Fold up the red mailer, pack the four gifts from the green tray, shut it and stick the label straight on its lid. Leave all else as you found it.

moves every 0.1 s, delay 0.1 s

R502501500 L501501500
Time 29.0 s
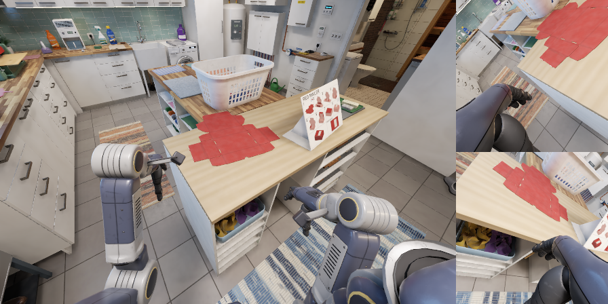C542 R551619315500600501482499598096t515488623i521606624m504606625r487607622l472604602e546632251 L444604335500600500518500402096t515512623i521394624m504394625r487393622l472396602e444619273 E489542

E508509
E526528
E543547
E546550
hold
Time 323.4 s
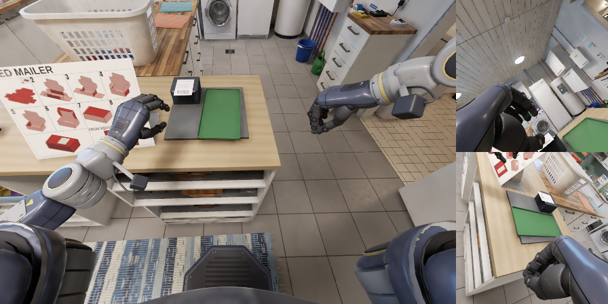C554 R553573324500600500426500567000t514544623i520551626m505551625r487551622l473553609e622559259 L453573336531557576478582447028t515475625i521432626m504431626r487430621l473429609e374577231 E500554

B501479500
B501483500
B501488500
B500492500
L498501499 B500496500
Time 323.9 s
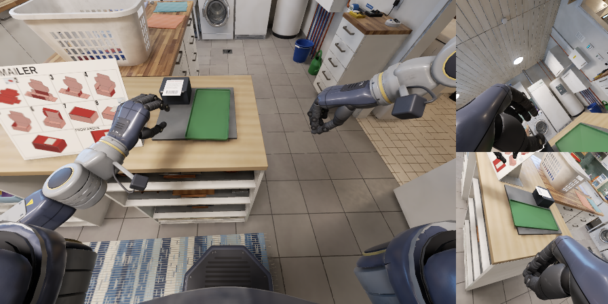C554 R553573324500600500426500567000t514544623i520551626m505551625r487551622l473553609e621559258 L453573336531557576478582447028t515475625i521432626m504431626r487430621l473429609e373577231 E500554

hold
hold
hold
hold
hold
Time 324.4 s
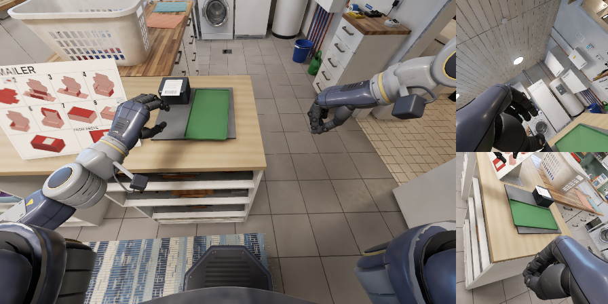C554 R553573324500600500426500567000t514544623i520551626m505551625r487551622l473553609e622559259 L453573336531557576478582447028t515475625i521432626m504431626r487430621l473429609e373577231 E500554

L495509515501495500500
L489517532502491500500
L487521540502490499500
L486520540503489499500
L487520538503489500500e520533525
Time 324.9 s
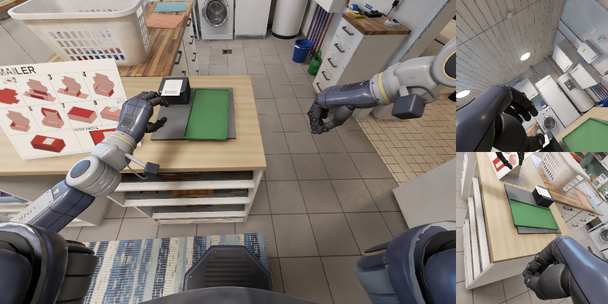C554 R553573324500600500426500567000t514544623i520551626m505551625r487551622l473553609e621559258 L447581352520555581487584447028t515475625i521432626m504431626r487430621l473429609e380593241 E500554

L487520538502489500500e521529525
L487519538503489499500e526530524
L487520539503489499500
L487520539503489500500
L489521538502490500500e529521524
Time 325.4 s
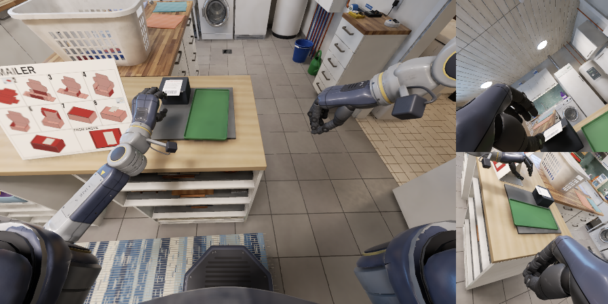C554 R553573324500600500426500567000t514544623i520551626m505551625r487551622l473553609e621559258 L440591374503551586498586449028t515475625i521432626m504431626r487430621l473429609e394609254 E500554

L493524537502494500500e525515523
L496525533
L498517520
hold
hold
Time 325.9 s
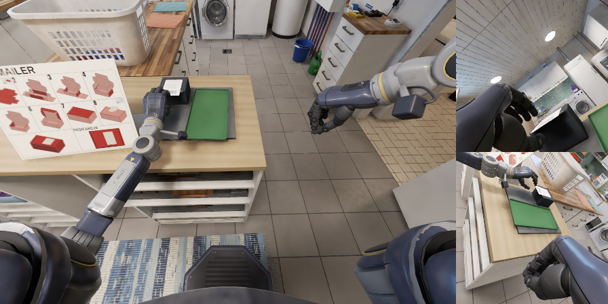C554 R553573323500600500426500567000t514544623i520551626m505551625r487551622l473553609e621559258 L438601388498550587500587450028t515475625i521432626m504431626r487430621l473429609e403614261 E500554

L500500498500500500500
hold
hold
hold
hold
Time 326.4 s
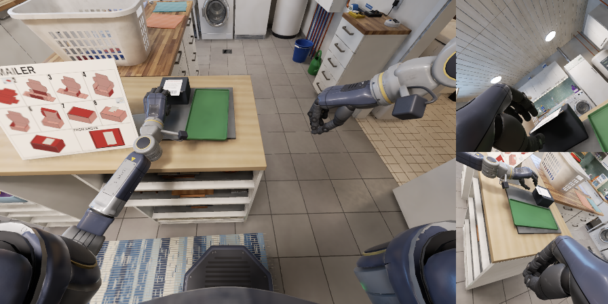C554 R553573324500600500426500567000t514544623i520551626m505551625r487551622l473553609e621559258 L438601388498550587500587450028t515475625i521432626m504431626r487430621l473429609e403614262 E500554

L499505511
L498509523
L499508525
L499503521e501492520
L499501518e499491519
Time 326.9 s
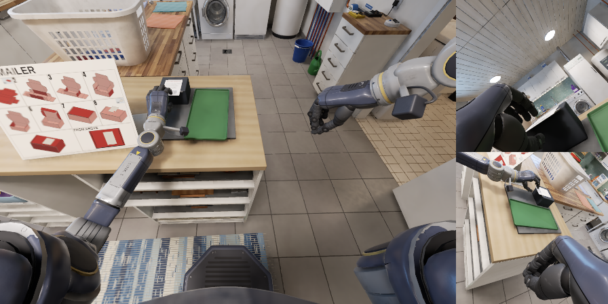C554 R553573324500600500426500567000t514544623i520551626m505551625r487551622l473553609e621559258 L438603397499550586500586450028t515475625i521432626m504431626r487430621l473429609e405612270 E500554

L498501516
L499501510
hold
hold
hold
